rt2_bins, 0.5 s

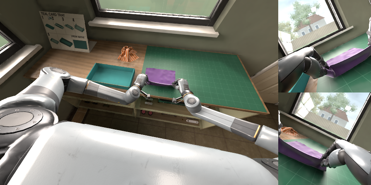R 545 -173 858, 53 26 -81, 83 0 55, 0, tips 15 39 125, 24 52 125, 6 52 127, -13 48 121. L 544 29 856, 53 -26 -81, -84 -1 -55, 0, tips 13 -38 124, 24 -48 124, 6 -51 126, -13 -47 121. Base. Head 10 60. Camera 116 11 1417, 49 9 -87, 17 -98 0

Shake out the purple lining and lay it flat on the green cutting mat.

0 122 129 124 127 126 128 255 128 127 129 128 128 128 128 128 128 128 128 128 122 126 125 128 126 128 255 128 129 129 128 128 128 128 128 128 128 128 128 128 128 128 128 128
